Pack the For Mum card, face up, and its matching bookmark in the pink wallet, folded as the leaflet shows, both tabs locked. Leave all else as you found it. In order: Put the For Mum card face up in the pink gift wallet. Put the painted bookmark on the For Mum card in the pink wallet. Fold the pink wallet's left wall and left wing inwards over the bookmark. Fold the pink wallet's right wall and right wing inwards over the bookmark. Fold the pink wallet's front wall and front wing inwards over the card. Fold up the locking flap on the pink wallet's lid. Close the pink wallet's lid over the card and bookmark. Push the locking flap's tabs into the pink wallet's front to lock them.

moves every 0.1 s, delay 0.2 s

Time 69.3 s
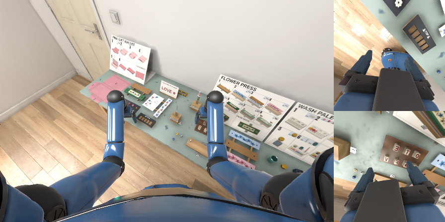C555 R558682354500600500600500503094e553648278 L436681356500600500600500503094e441646279 E498555

hold
B500502499
B501506496
B502512491
B503519486
B504525482
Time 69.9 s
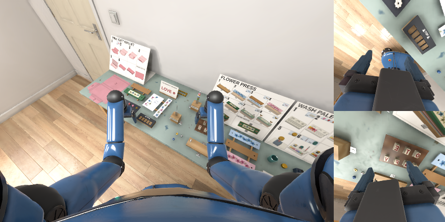C555 R557682354500600500600500503094e553648279 L435681356500600500600500503094e441646279 E498555

B505531479
B505536475
L499500500 B506542470
B508546467
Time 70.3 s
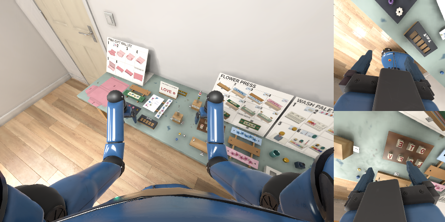C555 R558682354500600500600500503094e553648278 L436681356500600500600500503094e441646279 E498555

B509550464
B510554461
B510559458
B511562456
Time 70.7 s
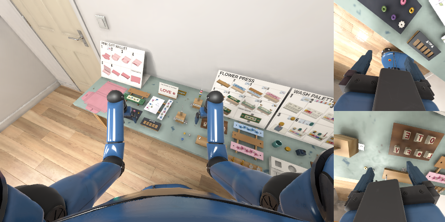C555 R558682354500600500600500503094e553648279 L436681356500600500600500503094e440646280 E498555

B511564454
B512566453
B512568452
B513569451
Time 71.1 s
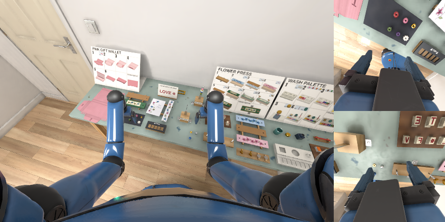C555 R558682354500600500600500503094e553648279 L436681356500600500600500503094e441646280 E498555

B513569450
B513569450
B513569451
B512568451
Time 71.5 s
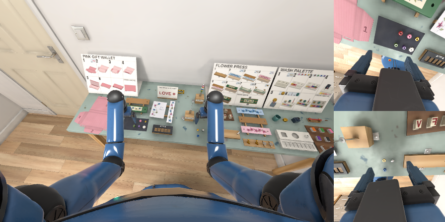C555 R558682354500600500600500503094e553648279 L436681356500600500600500503094e441646280 E498555

B512566452
B511563455
B511561457
B510557459
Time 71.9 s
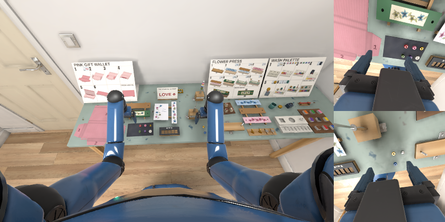C555 R558682354500600500600500503094e556648279 L436681356500600500600500503094e444646279 E498555

B510554461
R501500500 B508550464
B507545467
B507540471
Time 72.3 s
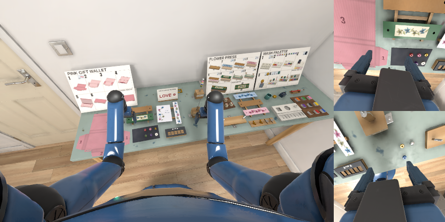C555 R558682354500600500600500503094e553648278 L436681356500600500600500503094e441646279 E498555

B506535475
B504530479
B503524483
B503518487
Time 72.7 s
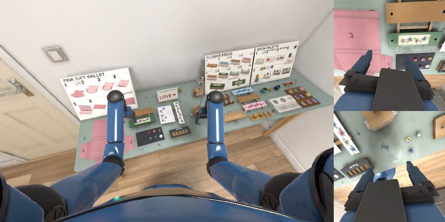C555 R558682354500600500600500503094e554648278 L436682356500600500600500503094e441646279 E498555

B502511492
B501505496
hold
hold
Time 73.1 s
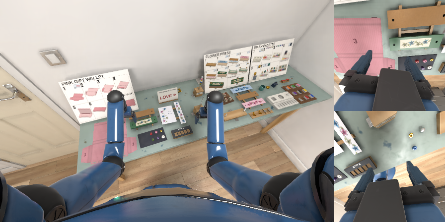C555 R558682354500600500600500503094e554648278 L436682356500600500600500503094e441646279 E498555

hold
hold
hold
R499498500 L499499500
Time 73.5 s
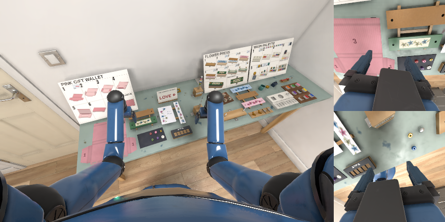C555 R558682354500600500600500503094e553648278 L436681356500600500600500503094e441646280 E498555

R500493500e500493500 L500493500e500493500
R501486500e500485500 L501485500e500485500
R501482500e500481500 L501481500e500481500
R500483499e500483499 L500483499e500482500
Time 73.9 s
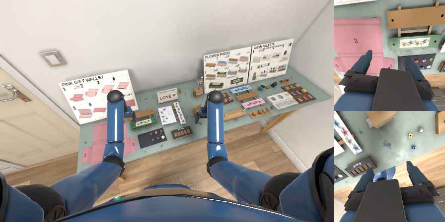C555 R558681354500600500600500503094e553649278 L436681356500600500600500503094e441647279 E498555

R500488499e500488499 L500489499e500488500
hold
R500500500
hold
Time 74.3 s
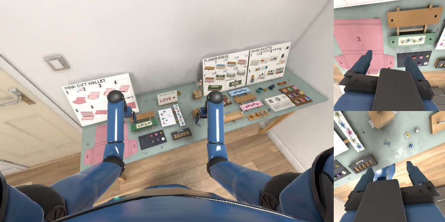C555 R558682354500600500600500503094e553648279 L436682356500600500600500503094e441646280 E498555

L500499500
hold
E506503
E526510
E549519
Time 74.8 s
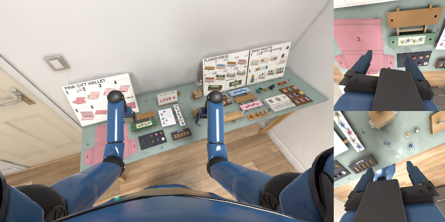C555 R558682354500600500600500503094e553648278 L437681356500600500600500503094e441646280 E498555

E561524
E550520
hold
hold
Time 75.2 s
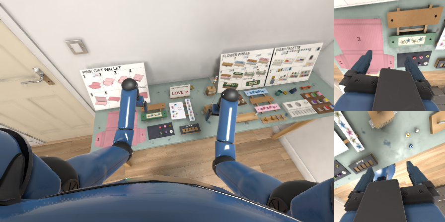C559 R581680341500600500599500483094e561647268 L462680367500600500599500483094e452645291 E509559

hold
hold
hold
hold
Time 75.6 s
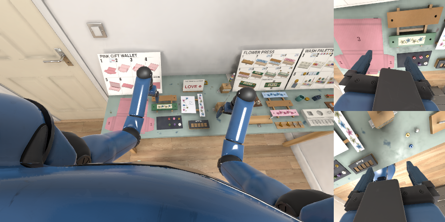C561 R588680335500600500597500477094e564646264 L471680369500600500597500477094e456644294 E513561

R499500501500500500497 L502500500502500498500
R496502506501499500507 L511502501511502490500
R494503511502498499504 L521503501520505482500
R493503513503497499500 L525502500522504478500
R492503514503497500504 L525501499520501477496
